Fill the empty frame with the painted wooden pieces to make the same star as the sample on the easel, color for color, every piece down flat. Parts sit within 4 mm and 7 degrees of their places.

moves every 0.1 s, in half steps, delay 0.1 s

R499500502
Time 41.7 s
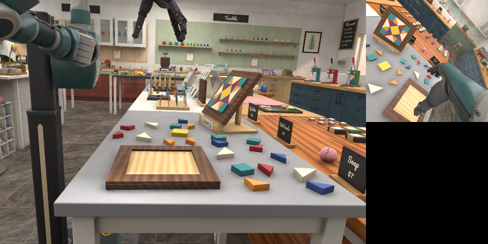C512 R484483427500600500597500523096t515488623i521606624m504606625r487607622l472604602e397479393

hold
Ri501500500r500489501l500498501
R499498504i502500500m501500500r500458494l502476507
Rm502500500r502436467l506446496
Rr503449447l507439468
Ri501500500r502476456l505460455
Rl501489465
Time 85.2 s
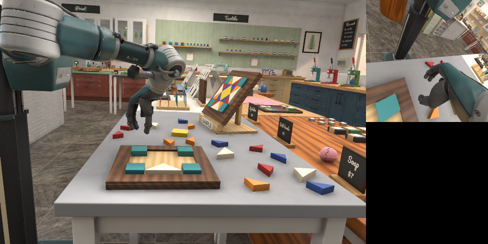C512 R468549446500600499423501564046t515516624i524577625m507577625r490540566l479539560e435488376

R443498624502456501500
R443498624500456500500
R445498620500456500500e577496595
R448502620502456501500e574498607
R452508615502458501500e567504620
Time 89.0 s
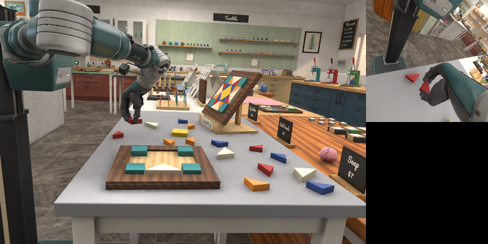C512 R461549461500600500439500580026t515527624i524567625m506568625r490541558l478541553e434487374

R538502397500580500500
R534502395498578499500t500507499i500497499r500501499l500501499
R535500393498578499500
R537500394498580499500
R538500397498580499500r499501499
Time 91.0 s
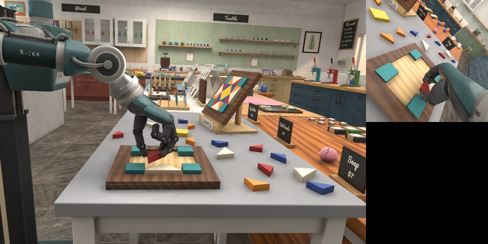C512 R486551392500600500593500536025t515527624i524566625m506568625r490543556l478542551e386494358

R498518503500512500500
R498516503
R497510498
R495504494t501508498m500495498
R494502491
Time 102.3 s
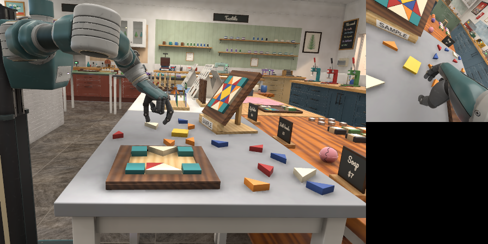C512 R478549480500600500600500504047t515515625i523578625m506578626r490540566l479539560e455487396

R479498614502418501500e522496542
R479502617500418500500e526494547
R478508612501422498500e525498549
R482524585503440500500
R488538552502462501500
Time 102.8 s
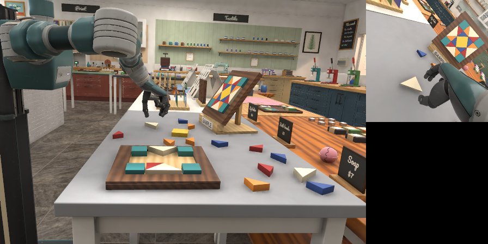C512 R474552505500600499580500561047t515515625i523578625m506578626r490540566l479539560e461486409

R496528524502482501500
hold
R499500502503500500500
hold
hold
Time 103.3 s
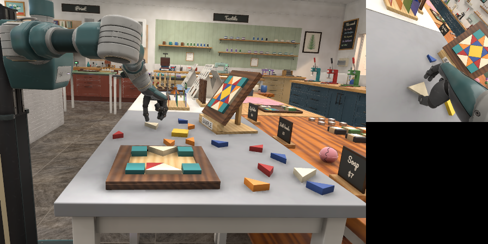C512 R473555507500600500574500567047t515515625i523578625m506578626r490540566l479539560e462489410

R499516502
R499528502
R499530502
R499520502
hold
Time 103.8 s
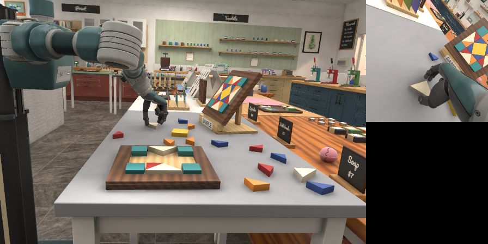C512 R473561507500600500574500567047t515515625i523578625m506578626r490540566l479539560e462493410

R497502500
hold
R499500502
Rt500503500i500497500m500497500
Rt500509500i500492500m500491500
Rt500512500i500488500m500488500
Rt500512500i500489500m500489500
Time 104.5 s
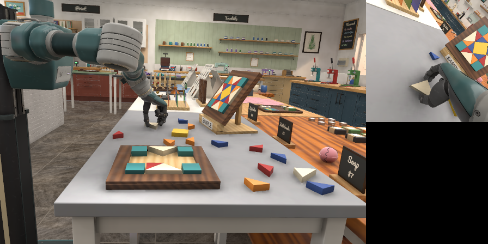C512 R474561507500600500574500567033t515522625i524571626m506570626r490540566l479539560e462493410

Rt500503499i500499499m500499499r500500499l500500499
Rt501508498i499499499m500499498r500500497l500500498
R497496500t501511497i499498499m500497498l501500497
R497472500i499496499m500496498r500500497
R497446493500502500500t501510498i499493499m500493498r500500497l501501497
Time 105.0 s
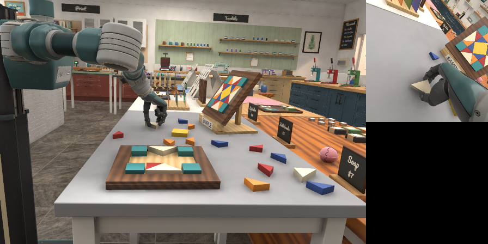C512 R473557507500600501575500567030t515525624i524570625m506570625r490540563l479539557e462492410

R499442463500510500500r500500497e482454463
R501454428500518500500r500500497l500500498
R506470400500526500500t500511498r500500497l500500498
R508486384499530502500
R508498376497532500500r500501497l500501498
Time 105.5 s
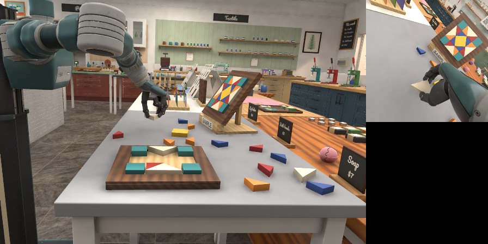C512 R475549487500600501585500553030t515524624i524569625m506569625r490540559l479540554e452486392

R506502375498530499500e414504406
R505504377498530499500e406502410
R505502377500532500500r500501499l500501499
R506500375499532502500
R505498374499532502500
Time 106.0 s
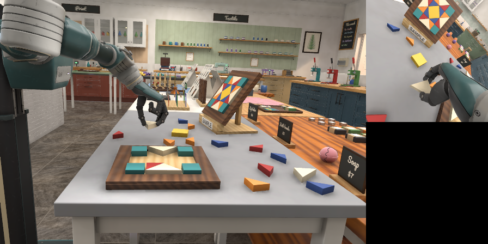C512 R476549454500600501596500527030t515524624i524569625m506569625r490541557l478541552e426488369

R505498374497532500500m500495499r499501499l500501499
R506500373498532499500
R505500374498530499500
R503498377498530499500
R504496379500532500500
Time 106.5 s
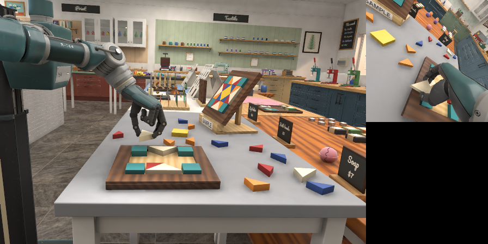C512 R477549421500600500600500499030t515524624i524569626m506569625r490542556l478542551e398491359

R506498383499530502500
R504506410497522500500e445512498
R500512444498514499500
R497508476498508499500
hold
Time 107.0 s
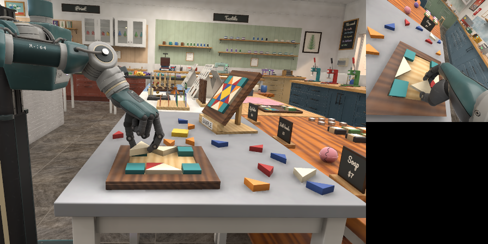C512 R478551400500600500598500481030t515524624i524569626m506569625r490542556l478542551e385494358

R498500503
hold
hold
hold
R499506502
R499514502
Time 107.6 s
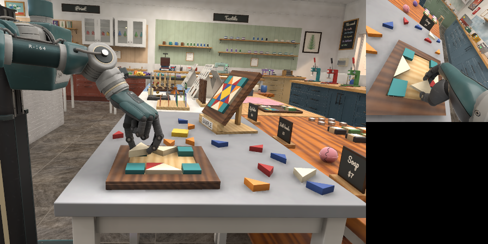C512 R478552401500600500598500481030t515524624i524569626m506569625r490542556l478542551e386494358

R498526503
R497530505500496500500
R487522505500478500500
R478508504500460500500
R475498504501458498500
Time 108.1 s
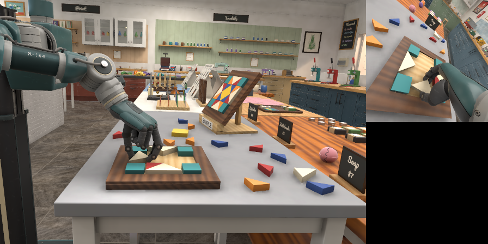C512 R476557401500600500600500496030t515524624i524569626m506569625r490542556l478542551e383494358

R482498505501468498500
R491500503500482500500e483506503
Rt503510498m500494498r500501500
hold
R495500504
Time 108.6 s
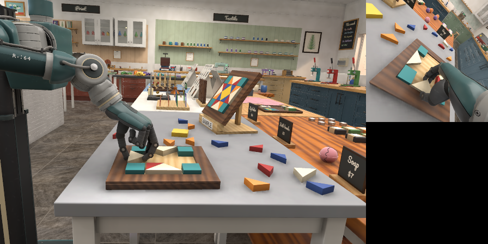C512 R474557401500600500599500511030t515525624i524570626m506570626r490543556l478542551e379494358

Rt501507499i499495499m500495499
Rt500502500i500498500m500498500
Rt500499500i500501500m500501500
Rt500499500i500501500m500501500
Rt500498500i500502500m500502500
Rt500497500i500502500m500502500
Rt500493500i499505500m500505500r500499501l500499501
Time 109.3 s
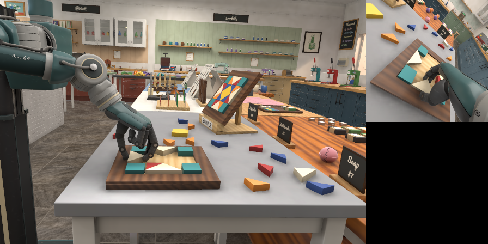C512 R474557401500600500599500511034t515524624i524573626m506572626r490543556l478542551e379494358

Rt500491500i499506499m500506499r500500503
Rt500492500i500504499m500504499r500499504l501498505
Rt500494500i500501500r500497504l501499503
R500496503t500499500i500499500m500499500r500498506l501499506
R501478506500498500500t500502500
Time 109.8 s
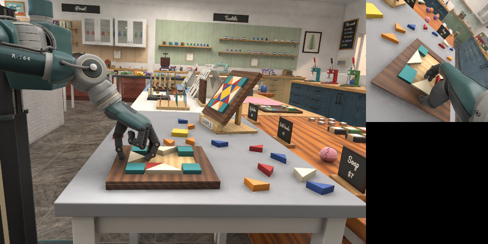C512 R474557402500600500599500511049t515514624i524578626m506578625r490540561l478540555e379494358

R504460515500496500500l500499504
R514458546500492500500r500500502
R526470579500486500500r500500502
R538484600500480500500
R544494609500478500500
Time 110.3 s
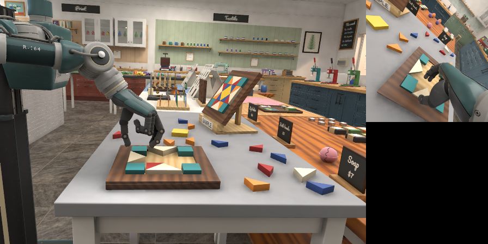C512 R478549413500600500598500519046t515516624i523577625m506577625r490540566l478539559e391492358

R543498613500478500500l501500500
R543498613500478500500
R542504612500478500500e612484542
R538514607501478498500e601484544
R527526580500484497500
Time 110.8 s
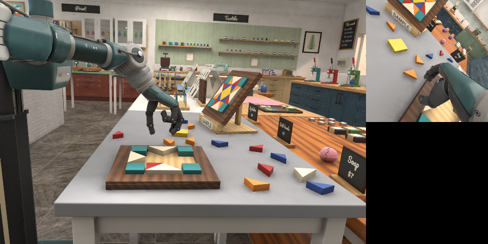C512 R490550441499600500592501538046t515516624i523577625m506577625r490540566l479539559e422488367

R515536549501490498500
R505528521
hold
hold
R496498502
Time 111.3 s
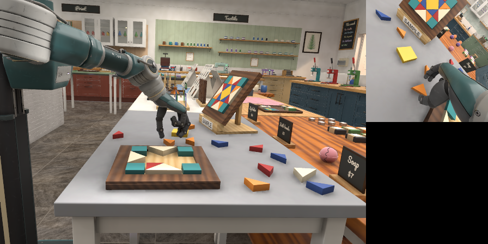C512 R494556450500600500590500544046t515516624i523577625m506577625r490540566l479539559e428490371

R498502503t500503500i500498500m500497500
R499512502t500505500i500495500m500495500
R497524500t500505500
R497526500t500504500i500498500m500498500r500500499
R497520500t500501500i500499500r501500500
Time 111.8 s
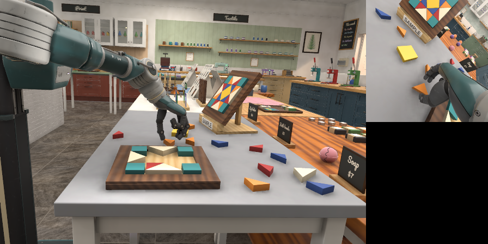C512 R493559450500600500590500544037t515521625i523572625m506572625r490540566l479539559e429491371

R497510500t500503500i500499500m500498500r500500499
R496504502t500500499m501500500r500500501
Rt500500499
Rt500499500m500501500
Rt500502500i500498500m500497500
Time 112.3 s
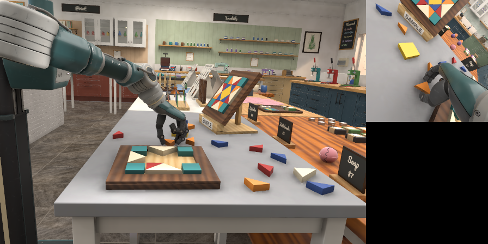C512 R493561450500600500590500544035t515522624i523571625m507572625r490540567l479539559e429492371

Rt500508501i500492500m500491500
Rt500511500i500489500m500488500
Rt500511500i500489500m500492500
Rt500499500i500498500m500497500
Rt500504499m500499499r500500499
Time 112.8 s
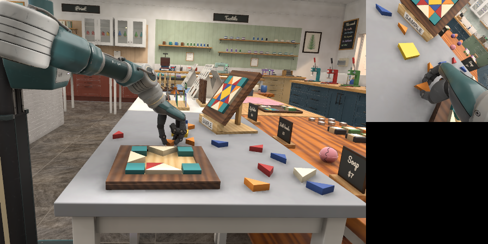C512 R493561450500600500590500544020t515528625i524563626m507563626r490540567l479539559e429492371

Rt501509497i499498498m500497498r500500497l500501498
Rt501513496i499496498m499496497l501500497
R499494502t501511497m499495498r500500497
R498470499t501511497i499493498m500493497r500500497l501500498
R499444492500498500500m500493498r500500497l500500498
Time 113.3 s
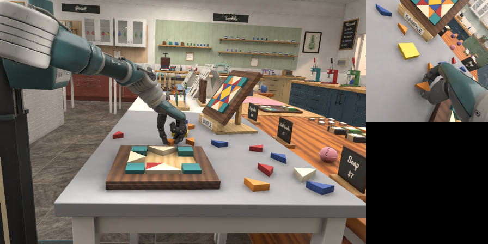C512 R493559450500600500590500544017t515531624i524564625m506563625r490540563l479539556e428491371

R503438461500490500500m500494498r500500497l500500498
R505448426500482500500r500500497l500500498
R511466393500476500500
R513484377499472502500r500501497l500501498
R513496373500470500500
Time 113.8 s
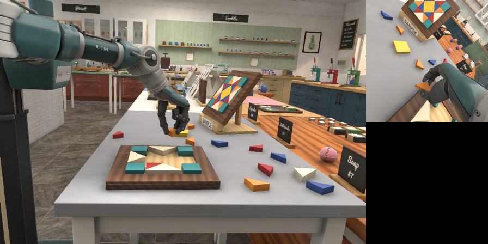C512 R496548425499600500580500560017t515530624i524563625m506562625r490540558l479540553e413489363

R512500372498470499500
R512500372498470499500t500510497r499501499l500501499
R511502376500472500500
R507510405500478500500
R503518439498484499500r500501499l500501499
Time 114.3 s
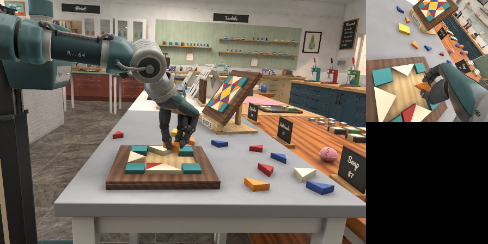C512 R498549397500600501566499575017t515530624i524563625m506562625r490541557l478541552e405491361

R501514474
hold
hold
hold
R497498500
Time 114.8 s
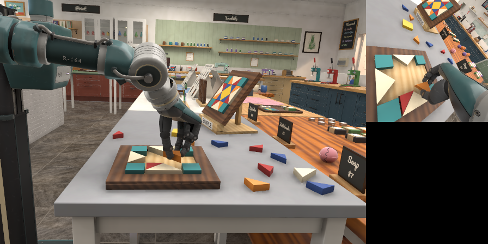C512 R499551393500600500563500578017t515530624i524563625m506562625r490542556l478542551e406491361

hold
R497504500500498500500
R499512502
R497516500
R497516500
R499508494
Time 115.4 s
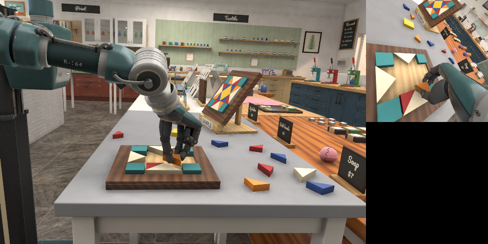C512 R499554393500600500562500578017t515530624i524563625m506562625r490542556l478542551e406492361

R501502491
R502498490
R503498492
hold
hold
